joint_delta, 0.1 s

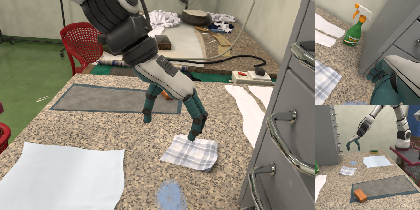R joints -22 24 0 112 -60 24 88, 850 70 161, 0 0 -100, 97 -25 0, 80, tips 15 -1 125, 21 94 126, 4 94 126, -13 95 122. Camera 836 -343 434, -3 87 -50, 100 7 6

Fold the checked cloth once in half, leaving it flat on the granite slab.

done
